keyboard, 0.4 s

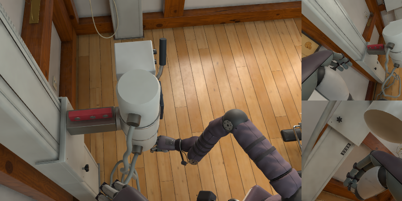R 23 1530 486, -54 84 6, -83 -55 14, 0, tips 14 48 137, 22 43 140, 4 46 141, -12 46 136, -27 49 121. L -22 652 73, 0 100 0, 78 0 -63, 114, tips 15 24 137, 21 -109 141, 4 -109 141, -13 -110 136, -28 -111 118. Camera 2114, 1 89 46, 100 -1 0

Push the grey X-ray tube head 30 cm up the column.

R> a64 r33 s4 i3 q2 j16 thumb 1 5 -1 index 0 -2 -1 middle 0 -2 0
